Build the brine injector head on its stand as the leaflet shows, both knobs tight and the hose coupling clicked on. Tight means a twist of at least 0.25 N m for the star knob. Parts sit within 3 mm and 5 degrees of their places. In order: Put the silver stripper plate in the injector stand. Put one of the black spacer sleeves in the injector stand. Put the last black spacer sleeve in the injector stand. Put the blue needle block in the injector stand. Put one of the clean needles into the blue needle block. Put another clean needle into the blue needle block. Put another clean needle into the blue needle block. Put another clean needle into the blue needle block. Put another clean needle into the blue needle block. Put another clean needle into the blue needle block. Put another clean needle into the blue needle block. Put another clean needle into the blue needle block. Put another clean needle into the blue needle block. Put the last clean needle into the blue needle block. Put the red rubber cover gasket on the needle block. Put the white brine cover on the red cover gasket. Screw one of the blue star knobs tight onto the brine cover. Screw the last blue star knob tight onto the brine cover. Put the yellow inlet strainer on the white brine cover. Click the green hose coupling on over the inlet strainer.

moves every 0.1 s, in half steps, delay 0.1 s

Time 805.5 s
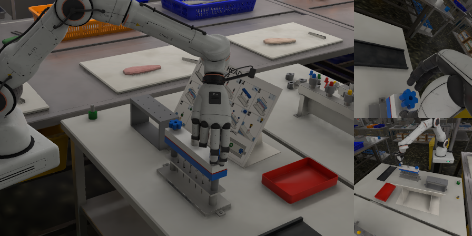C528 R536692566499600501500501400058t521527677i534606679m509606678r486557594l470555584e433594593

R497496499500464500500
R497496499500464500500
R497496499499464498500
R497496499501464497500
R497496499501462497500
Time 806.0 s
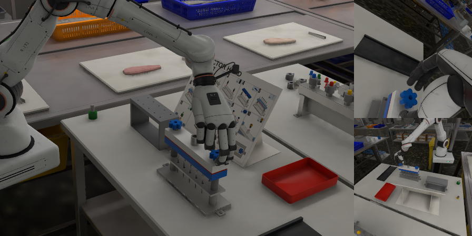C528 R535692565498600500535500406058t521527677i534606679m509606678r486557594l470555584e424587591

R497496499499462498500
R496496500500462500500
R496498501502464499500
R498496501501464497500
R498496501501464497500
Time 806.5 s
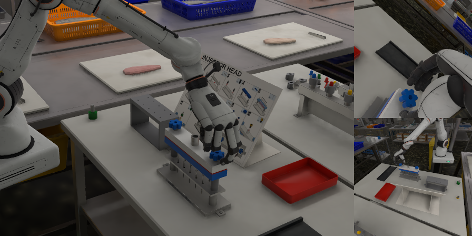C528 R535692565498600500566501425058t521527677i534606679m509606678r486557594l470555584e416583589

R498496501502462499500
R499498498500462500500
R499498498501464497500
R497500499502464499500
R497498499502464499500
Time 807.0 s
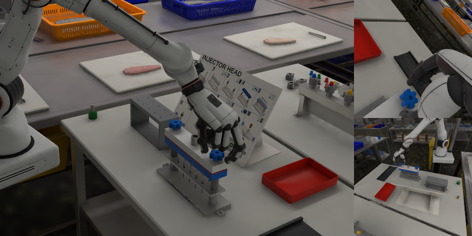C528 R535692565499600499589501454058t521527677i534606679m509606678r486557594l470555584e412581586

R497498499502466499500
R497498499502468499500
R498498501502468499500
R498496501502468499500
R498498501502466499500
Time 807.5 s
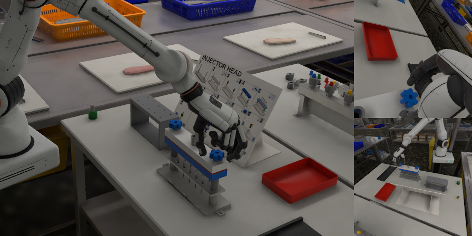C528 R535692565499600498599501485058t521527677i534606679m509606678r486557594l470555584e411581583

R498498501502464499500
R499498503502462499500
R499498503504462499500
R499498503504464500500
R499498503503462501500
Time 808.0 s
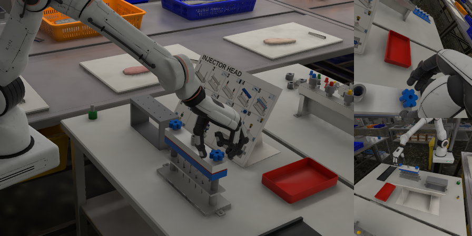C528 R535692565500600498598500519058t521527677i534606679m509606678r486557594l470555584e414582579

R499498503503462501500
R498498501503462501500
R498498501503462501500
R499498503503462501500
R499498503503464501500
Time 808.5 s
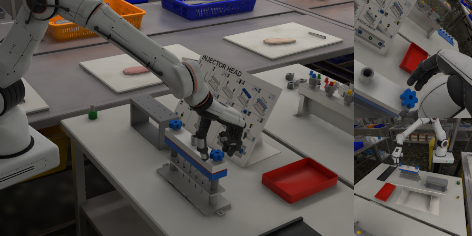C528 R535692564500600498585501553058t521527677i534606679m509606678r486557594l470555584e420586574

R497498503503462501500
R496500501503462501500
R496500501503464501500
R496498501503464501500
R496498501501462502500
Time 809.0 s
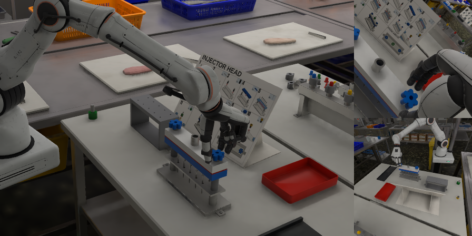C528 R535692564501600499561501579058t521527677i534606679m509606678r486557594l470555584e428593570

R498500501501462502500
R499500503501464502500
R498498501501464502500
R496498501501462502500
R496500501501462502500
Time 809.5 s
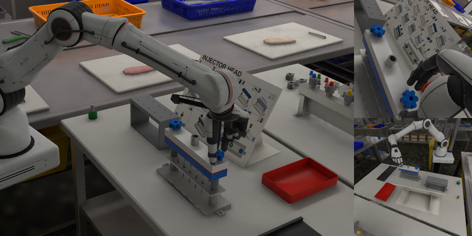C528 R535691564502600499529501596058t521527677i534606679m509606678r486557594l470555584e436601567

R499500503501462502500
R499500503501462504500
R497500503500466504500
R496500501499474503500
R496498501499484503500
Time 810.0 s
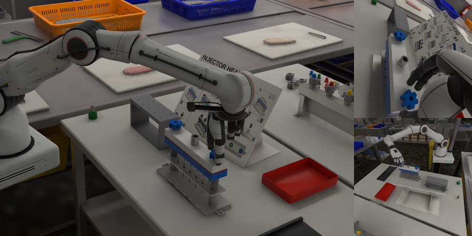C528 R536692564502600500493500600058t521527677i534606679m509606678r486557594l470555584e445613565

R496498501501492502500
hold
hold
R496498501
R497498503498502501500
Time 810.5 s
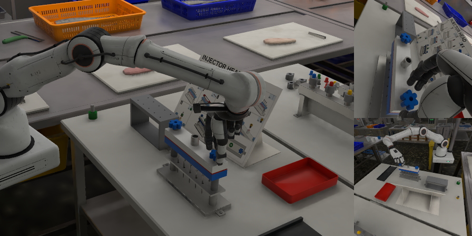C528 R536692565501600500485500599058t521527677i534606679m509606678r486557594l470555584e448617565

R497498503t500503500i500495500m500497500
Rt500505500i500493500m500495500
Rt500505500i500493500m500495500
Rt500505500i500493500m500495500
Rt500504500i500493500m500495500
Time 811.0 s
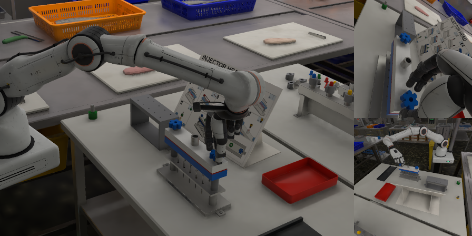C528 R536692565501600499486501599048t521531677i534599679m509602678r486557594l470555584e447616566

Rt500504500i500493500m500495500
Rt500505500i500493500m500495500
Rt500499500i500493500m500495500
Ri500496500m500495500
Ri499498499m500495500
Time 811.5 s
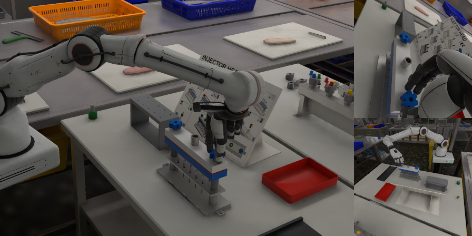C528 R536692565501600499486501599036t521535677i534590679m509594678r486557594l470555584e447616566

Rm500495500
Rt500503500i499496499m500499500
Rt501509499i499493499m500498499r500500498l501500499
Rt501514497i499491498m500495497r500500496l501501496
Rt501517496i499489497m500493497r500500496
R497498499500502500500r500500496l501501496
R498498501500506500500t501510498i499491497m500495498r500500496l501501496
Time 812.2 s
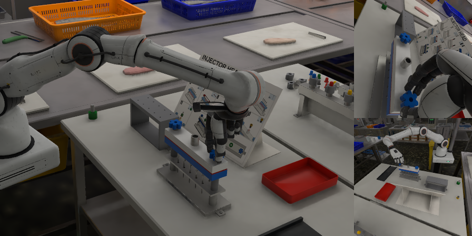C528 R536692565501600499486501599033t521535677i534588679m509590678r486557590l470556581e447616566

R498498501500514500500t501510498r500500496
R497498499499524498500r500501496l500501497
R497498499499534498500t502512498i498492498r500501496l500501497
R497498499499538498500t502514497r500501496l500501497
R499498498501538497500t503515497i498490497m499494498r499501496l500501497
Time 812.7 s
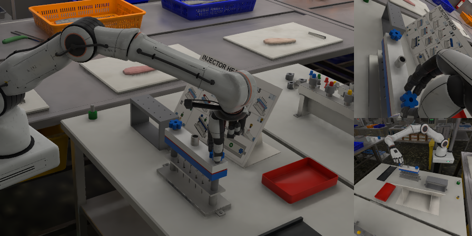C528 R536692565500600499507501600033t520535677i534588679m509590678r486558584l470558575e443610566

R499498498501538497500t503516497
R497498499499538498500r499502498l499501498
R497498499499538498500r500502498
R497498497499538498500
R497498497499538498500
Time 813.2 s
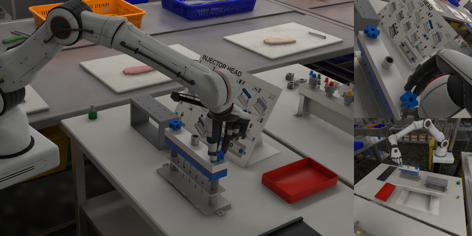C528 R536692565499600500542501591032t521535677i534588679m508590678r486560580l468559572e435600567

R497498499499538498500
R497500499499538498500
R497498499499538498500
R495498498499538498500
R495498498497538499500
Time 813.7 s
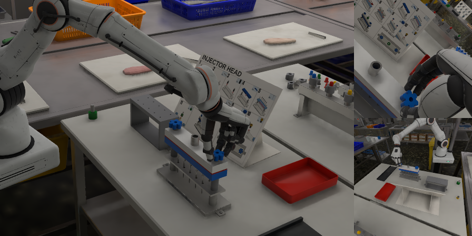C528 R536692565499600500572501570032t521536677i535588679m508590678r486560580l468559572e426592571

R495498498497538499500
R496498500497538499500t502514497i497487496r499501500
R495500498497538499500
R495498498497538499500
R495498498497538499500
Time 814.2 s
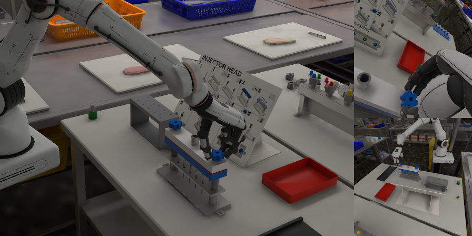C528 R536692565499600500592501540032t521536677i534589679m508591678r485561580l468559572e419586575

R495500498497538499500
R495498498497536499500
R495498498498536501500
R493498498498536501500
R493498498498536501500
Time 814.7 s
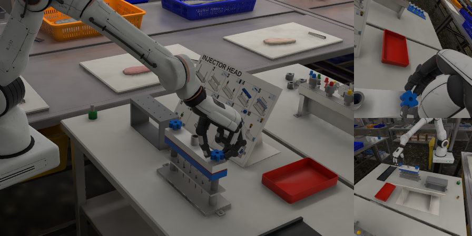C528 R536692565499600500600501505032t522536677i534589679m508591678r485561580l468559572e414582580

R493498498498534501500
R493498498498534501500
R491498499498534501500
R491498499498534501500
R491498499498534501500
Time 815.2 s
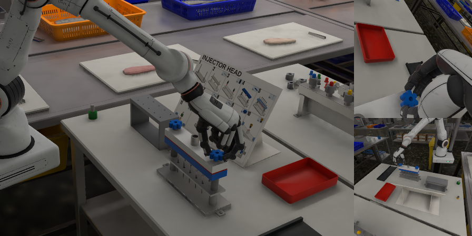C528 R536692565500600501596501472032t522537677i534590679m508591678r485561580l468559572e411581583

R491498499496536501500
R493498498497538503500
R493498498499538503500
R493498498498538501500
R493498498498538501500
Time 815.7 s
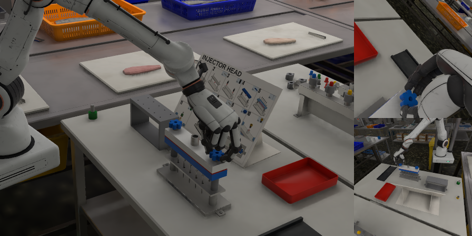C528 R536692565500600501581501441032t522537677i534590679m508591678r485561580l468559572e413581586

R493498498499538503500
R494500500499538503500
R494500500499538503500t500513497i498486496m501494498
R492498501499538503500
R492500501499538503500
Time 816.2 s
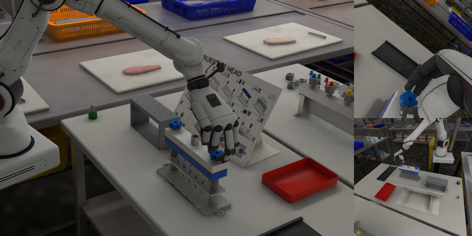C528 R536692565500600501555501417032t522537677i534589679m509590678r485561580l468559572e418584589

R494500500498538501500
R494498502499540503500
R493498503501538502500
R494498502501538502500
R494498502499538503500
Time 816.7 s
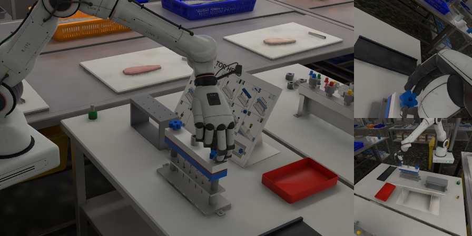C528 R536692565500600501522501402032t522536677i535589679m510590678r485561580l468559572e426589591

R494498502499538503500
R494498502500538500500
R494498502500538500500
R494498502501536502500
R494498502501536502500
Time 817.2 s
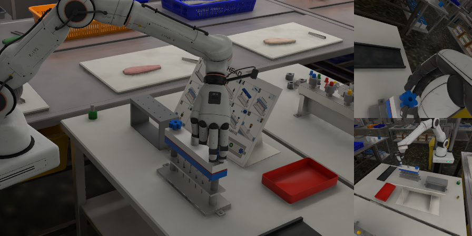C528 R536692565500600500486500401032t522536677i535589679m510590678r485561580l468559572e435596593

R494498502501538502500
R494498502501538502500
R495500504500538500500
R495500504502538499500
R495498504503538501500
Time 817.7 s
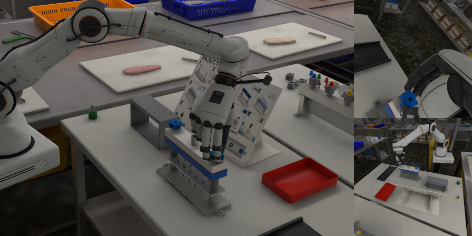C528 R536692565500600500452500413032t522536677i535589679m510590678r485561580l468559572e444606593

R495498504501538502500
R497498503501536502500
R497498503502532499500
R496498501502524499500
R496498501500514500500
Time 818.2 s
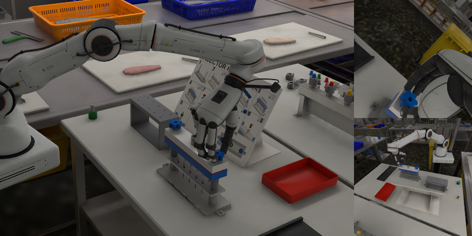C528 R536692565500600500425501433032t522536677i535589679m510590678r485561580l468559572e453618590

hold
hold
R497498503503500501500t501511498i497489497m499496499
Rt500504499i499496499m500498499
Rt500499500i500501500m500501500
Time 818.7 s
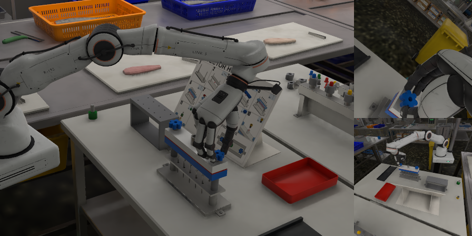C528 R536692565500600501422500437032t522536677i534589679m509590678r485561580l468559572e454622590

Rt500499500
Rt500498500i500502500m500502500
Rt500498500i500502500m500502500
Rt500495500i500505499m500506500r500499501l500499501
Rt500491500i499512499m500511500r501497504l501498505
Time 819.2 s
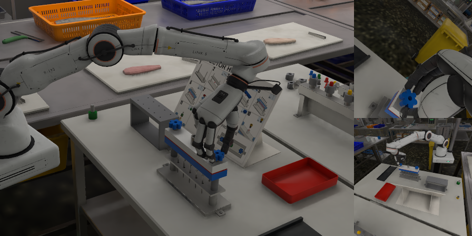C528 R536692566500600501423500437038t522534677i535593679m509593678r485561580l468559572e454622590

Rt500491500i499515499m500512500r500497509l501498504
Rt500495500i499510500r500500507l502498508
Rt500501500i500503500r500499505l501499505
Rt500502500r500500503l500500504
Ri500499500r500500503l500500502
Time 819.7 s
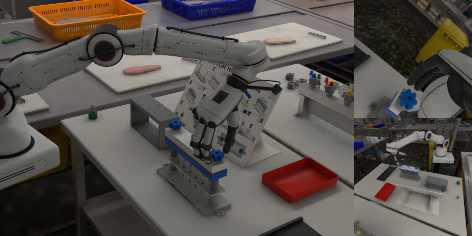C528 R536692566500600501423500437059t521526677i534607678m509606678r486558589l469556581e454622590

Rr500500503l501500502
Rr500500503l501500502
Rl501500502
Rr500499502
Rl500499501
R497498499500494500500
